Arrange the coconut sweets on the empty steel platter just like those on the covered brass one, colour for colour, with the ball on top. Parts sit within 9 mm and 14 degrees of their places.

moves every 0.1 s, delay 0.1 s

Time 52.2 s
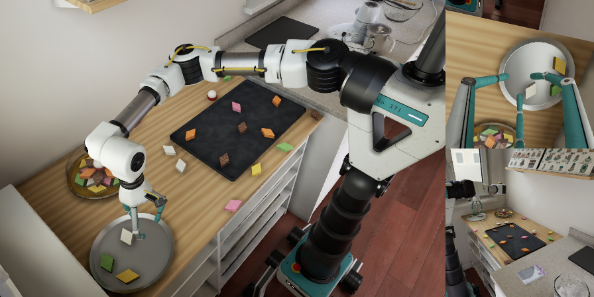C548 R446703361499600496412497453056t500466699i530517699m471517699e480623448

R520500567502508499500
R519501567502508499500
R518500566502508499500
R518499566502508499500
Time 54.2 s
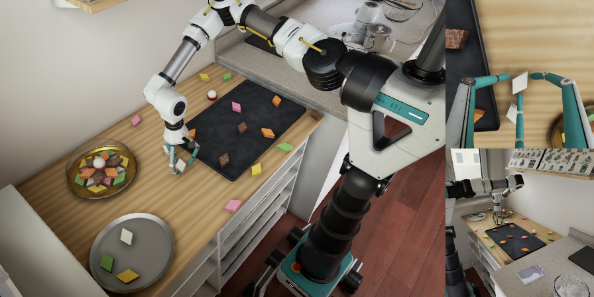C548 R463720426501600501403501475056t500466699i530517699m471517699e507601488

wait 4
R501499499
hold
hold
Rt500505500i496498500m504497500
hold
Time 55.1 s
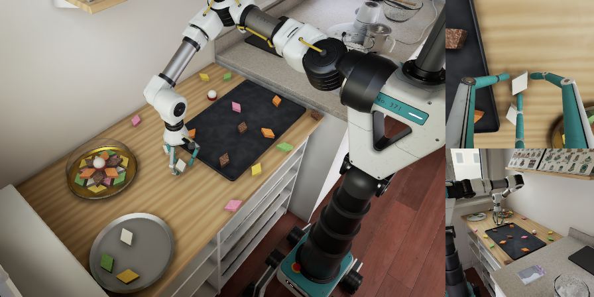C548 R463720426501600501403501475053t500467699i529517699m471517699e507601488

Rt500505500i496498500m504498500
Rt500505500i496498500m504498500
Rt500505500i496498500m504498500
Rt500505500i496498500m504498500
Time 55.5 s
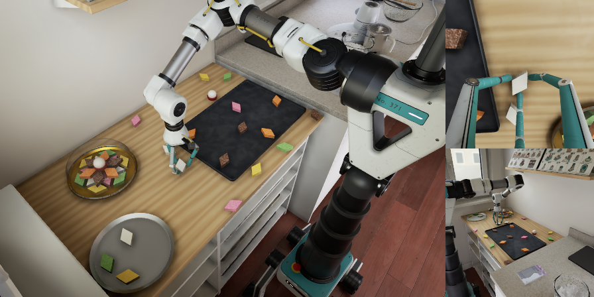C548 R463720426501600501403501475040t500475699i523514699m477514699e507601488

Rt500501500i496497500m500499500
Rt500501500i499499500m501499500
Rt500505498i494496498m507496498
Rt500508498i492495497m510494497
hold
Rm507494498
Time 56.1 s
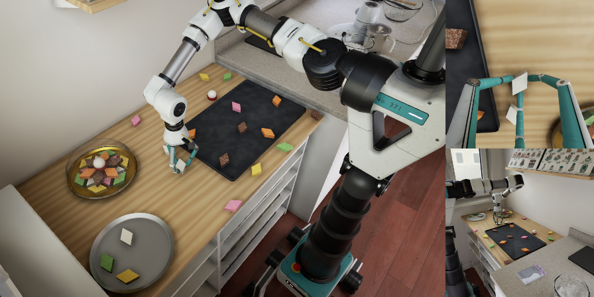C548 R463720426501600501403501475036t500476699i520513699m479513699e507601488

hold
hold
R502496500
R502492500
R501483499
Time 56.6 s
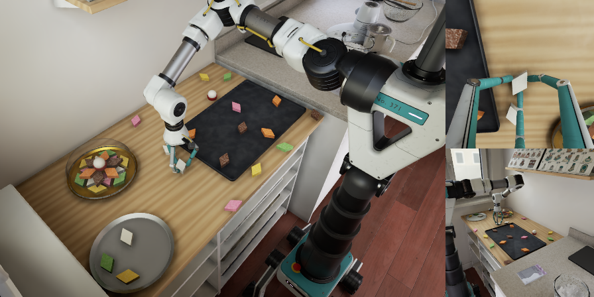C548 R463720426501600501403501475036t500476699i520513699m479513699e507601488

R500474496i495495498m506493498
R496467486499502500500
R492463474498504500500
R487466460498507499500
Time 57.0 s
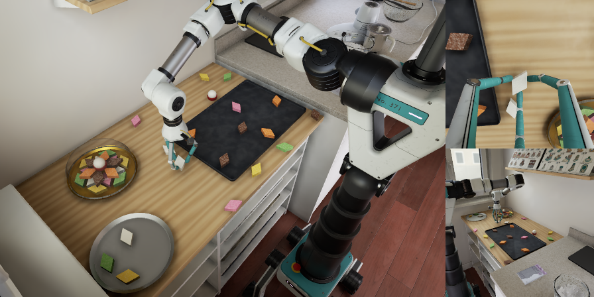C548 R462712423501600500403501476036t500475699i520512699m479512699e508600489

R483470449497510499500
R480479442496513499500
R479487438494516499500i496494499
R477493436493518500500
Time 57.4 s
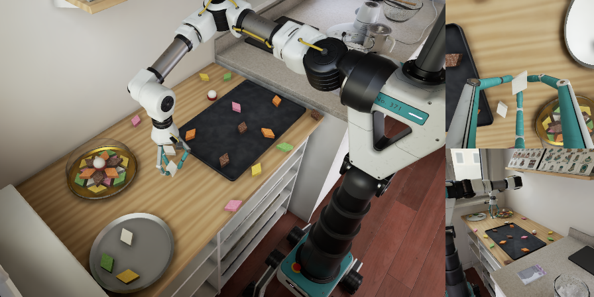C548 R456704407502600496401501488036t500475699i520512699m479512699e500606482

R476496435493519500500
R476498434493520500500
R476498434493520499500
R477498433493520499500
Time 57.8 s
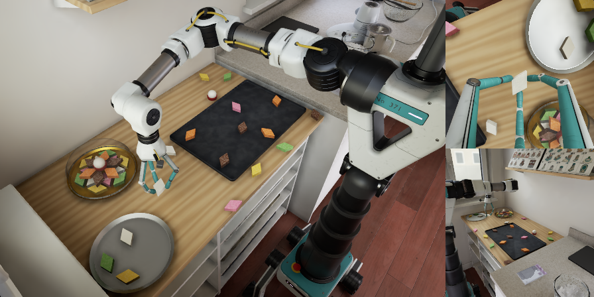C548 R448704386501599488400502509036t500475699i521512699m479512699e491614471

R478497433493520500500e475520457
R478498433493520500500
R478498433493520500500
R477499433493520500500
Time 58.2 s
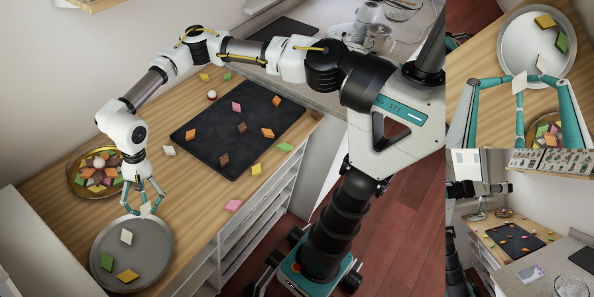C548 R440704365499598481405505530036t500475699i521512699m479512699e483620457

R477501434493519500500t500508498i496495499m505493498
R478506437494515500500
R479512443496511500500
R483519454
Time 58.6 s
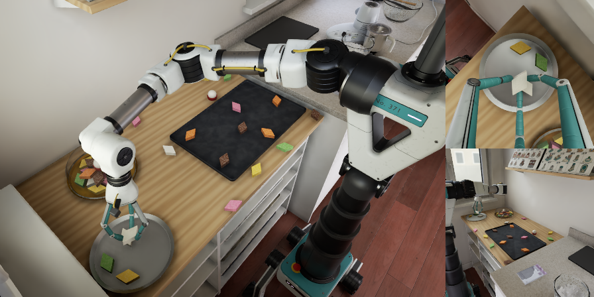C548 R432705345496597476411508545036t500475699i521512699m479512699e478626441

R488522465
R493523478499501501500
R496521487
R498518493
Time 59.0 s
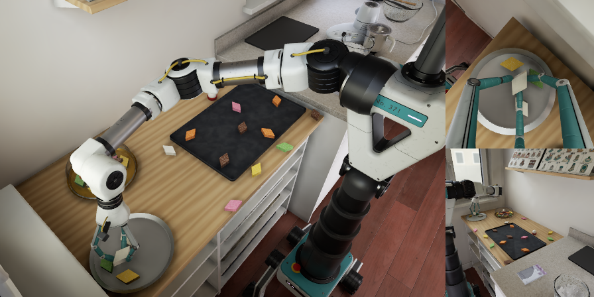C548 R429713336496597475412509548036t500475699i521512699m479512699e477630431

R499514497
R501509498
R502505499
hold
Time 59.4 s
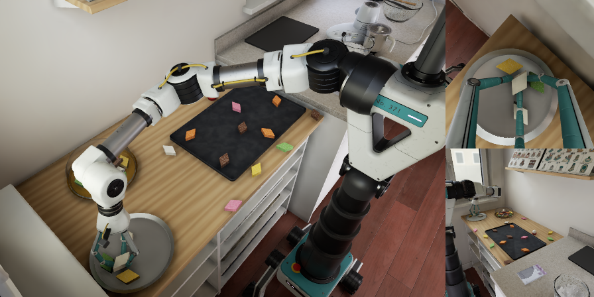C548 R428717335495597474412508548036t500475699i521512699m479512699e477632430

R502500500
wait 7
Rt500504499i498497499m503496499
Rt500501500i500500501m500500501
Rt500499500i501501500m499500500
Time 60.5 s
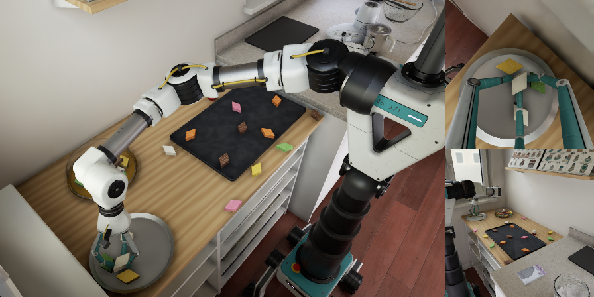C548 R428717335495597474412508548037t500475699i521512699m478512699e477632430

Rt500498500i502501500m499501500
Rm498501499
Rt500498500i503501500m497501500
Rt500497500i503502500
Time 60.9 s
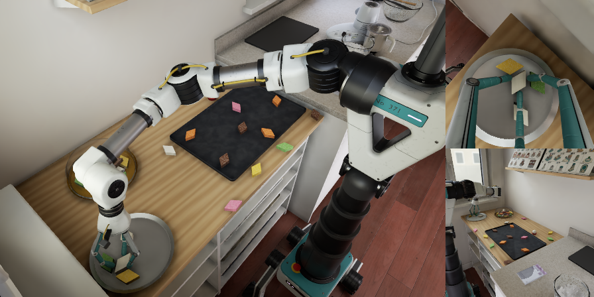C548 R428717335495597474412508548041t500473700i523513700m476514699e477632430

Rt500498500
Rm499501500
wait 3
R502496501
R502492501t500497500i502501500m498501500
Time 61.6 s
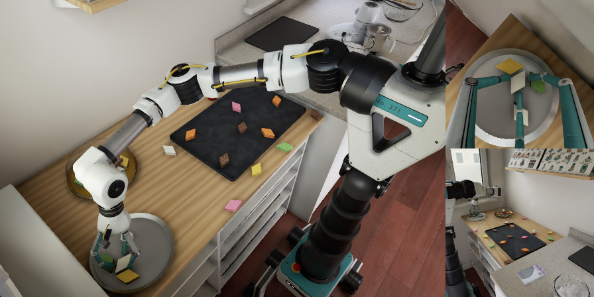C548 R428717335495597474412508548047t500470700i526515700m474515699e477632430

R502483502t500494500i505503500m495503500
R503476505
R504471514501501500500
R506469526501502500500
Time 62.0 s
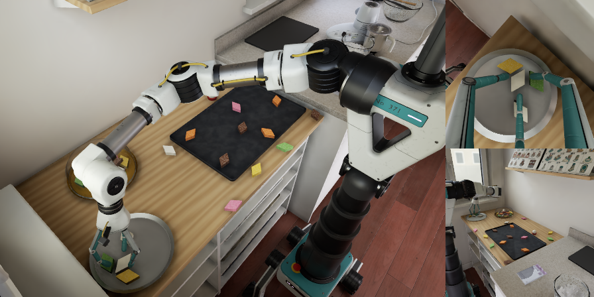C548 R428713336495597474412508548057t500465700i530518700m469517699e477630432

R507472543502504499500
R510477555503504499500
R511485565504505499500
R513492569504505499500
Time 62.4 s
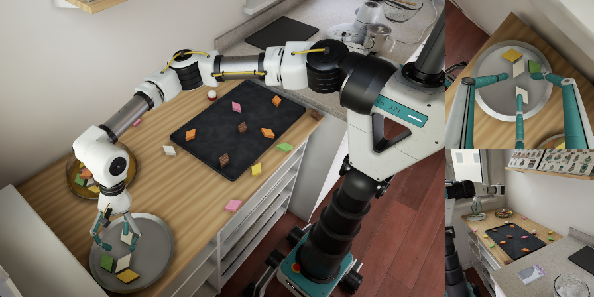C548 R430705349494597477414507551058t500464700i530518700m469518699e479625445

R513496570504505499500
R513497569504505499500
R513498569504505498500
R513498569504505498500
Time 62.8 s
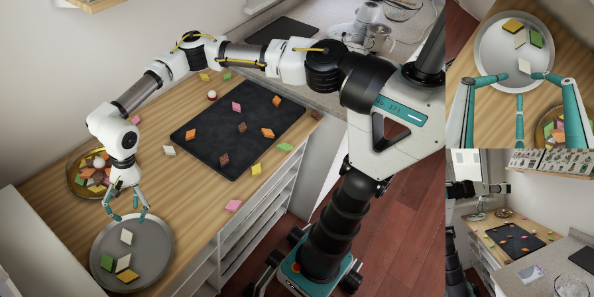C548 R433704370494598481417506556058t500464700i530518700m469518699e486619461

R513498569504505498500
R513497569504506499500
R513498570504506499500
R513498569504506499500
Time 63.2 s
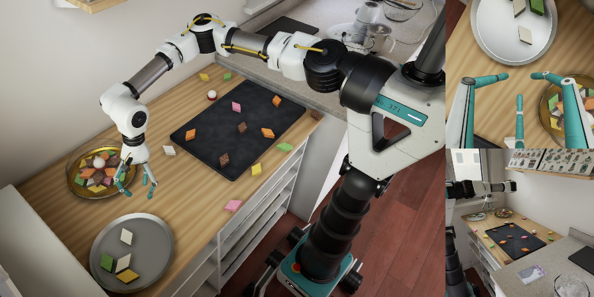C548 R437704392494599485421505561058t500464700i530518700m469518699e494612475

R514499570504505499500
R513499569504505499500
R509499569504505499500
R502498568503505499500
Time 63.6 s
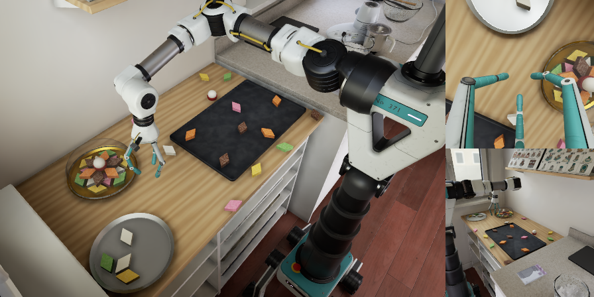C548 R441704414494599489424503565058t500464700i530518700m469518699e504603485

R495498568503505499500
R488497568503506499500
R486498569504506499500e513492510
R484497568504506499500
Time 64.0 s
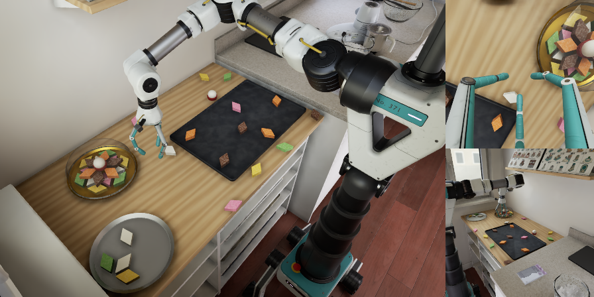C548 R439704435495600493428501570058t500464700i530518700m469518699e510598490

R482498568504505499500
R480499567504505499500
R475500565504505500500
R469500562504505500500
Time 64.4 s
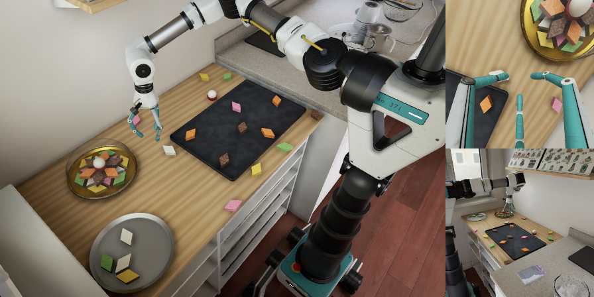C548 R433704456496600497432500574058t500464700i530518700m469518699e512597492

R466499560504505500500
R464500558504505500500
R465507554504504500500
R467515549503503500500
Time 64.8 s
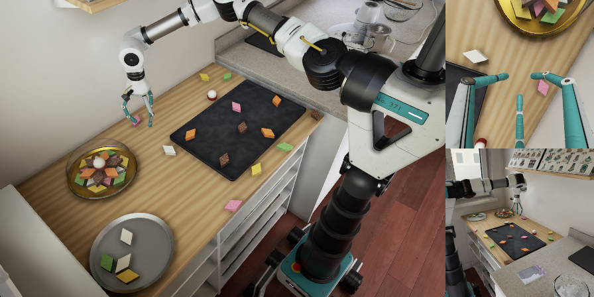C548 R422704475497600501436498577058t500464700i530518700m469518699e508600488

R473523540
R479527530
R486526518
R492524510
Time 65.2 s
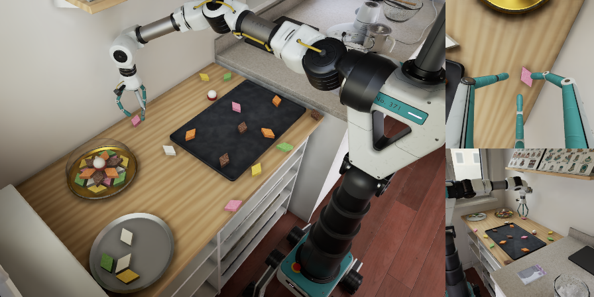C548 R413712487498600502438497578058t500464700i530518700m469518699e500608482

R496520504
R499516502
R500511500
R501508499
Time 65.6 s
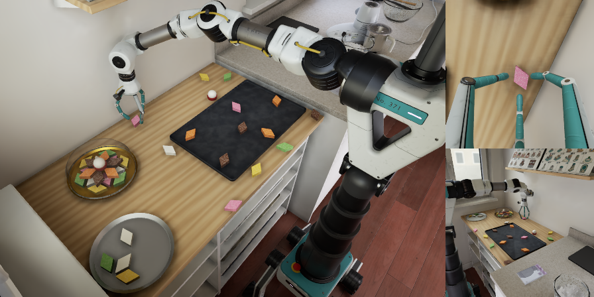C548 R411718489497600503438496578058t500464700i530518700m469518699e498611479

hold
R502501499
hold
hold
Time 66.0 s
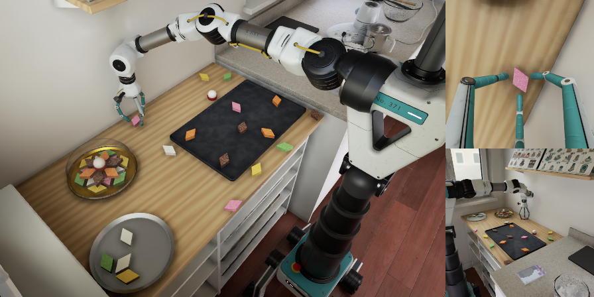C548 R411720489497600503438496578058t500464700i530518700m469518699e498612479

hold
R501499498
R500499497t500503500i498498500m502499500
R500499496t500505500i496497500m504498500
Rt500505500i496497500m504498500
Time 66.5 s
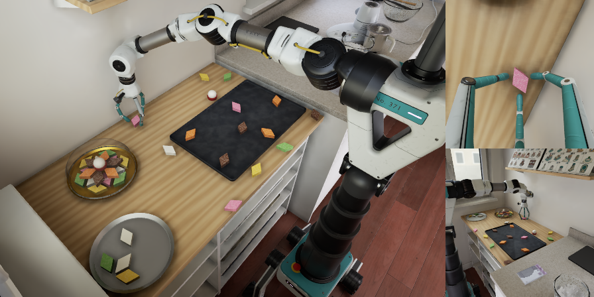C548 R410720489497600503438496578053t500467700i529516700m471517699e497613478

Rt500505500i495498500m504498500
Rt500505500i495498500m504497500
Rt500505500i495498500m504497500
Rt500505500i496497500m504498500
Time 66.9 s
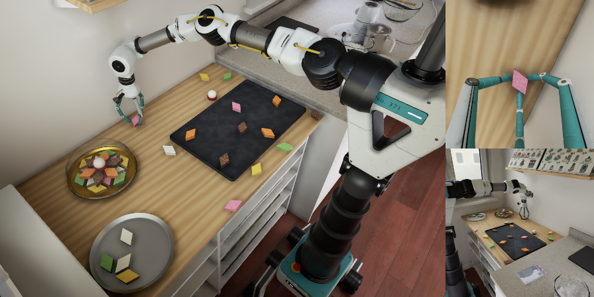C548 R410720489497600503438496578040t500474700i523514700m476513699e497613478

Rt500505500i496497500m504498500
Rt500502499i498499499m501500499
Rt500505498i492495497m506497498
Rt500507497i489493496m509495497
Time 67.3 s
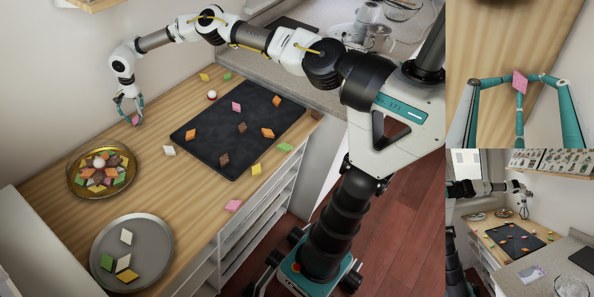C548 R410720489497600503438496578037t500476699i522513700m478513699e497613478

Rt500507498i490493497
Rm508497499
Rt500505499i491493497m507500499
hold
